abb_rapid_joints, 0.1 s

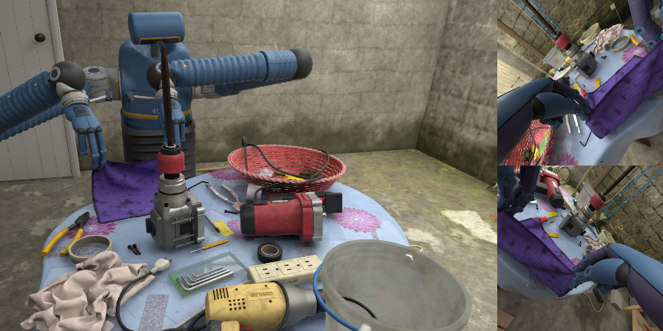R joints 92 46 -52 111 61 -83 36, 805 -199 835, 8 4 -100, 94 32 9, 0, tips 14 33 144, 23 45 143, 6 45 143, -9 36 58. L joints 128 28 -97 111 62 -88 95, 766 -6 835, 12 2 -99, -98 -18 -12, 0, tips 14 -40 143, 26 -44 143, 5 -45 142, -9 -36 57. Torso joints 102. Camera 1753 -85 1203, -88 28 -38, 28 96 4
T_ROB_R: MoveAbsJ [92.1,46.2,-51.9,111.1,60.9,-83.5,36.3], vmax, fine, tool0;
T_ROB_R: g_MoveTo 0.0;
T_ROB_R: Set_thumb [14.4,33.3,143.8];
T_ROB_R: Set_index [23.2,45.4,143.1];
T_ROB_R: Set_middle [5.7,44.8,142.8];
T_ROB_R: Set_ring [-8.8,36.3,58.0];
T_ROB_L: MoveAbsJ [128.4,27.7,-97.1,111.3,61.6,-88.4,94.7], vmax, fine, tool0;
T_ROB_L: g_MoveTo 0.0;
T_ROB_L: Set_thumb [13.6,-39.8,142.7];
T_ROB_L: Set_index [25.6,-43.7,143.0];
T_ROB_L: Set_middle [5.4,-45.0,142.1];
T_ROB_L: Set_ring [-8.8,-36.1,57.2];
Set_torso [102.1];

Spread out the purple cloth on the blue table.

T_ROB_R: MoveAbsJ [95.0,42.4,-53.7,104.3,61.5,-86.7,35.0], vmax, fine, tool0;
T_ROB_R: g_MoveTo 0.5;
T_ROB_R: Set_thumb [16.4,55.2,141.3];
T_ROB_R: Set_index [20.5,34.9,138.2];
T_ROB_R: Set_middle [5.4,34.8,137.0];
T_ROB_R: Set_ring [-8.8,36.4,58.0];
T_ROB_L: MoveAbsJ [128.3,26.7,-96.9,104.4,65.3,-86.8,90.4], vmax, fine, tool0;
T_ROB_L: Set_thumb [16.4,-60.7,138.9];
T_ROB_L: Set_index [20.5,-32.5,137.3];
T_ROB_L: Set_middle [5.2,-34.8,136.9];
T_ROB_L: Set_ring [-8.8,-36.1,57.1];
Set_torso [99.8];
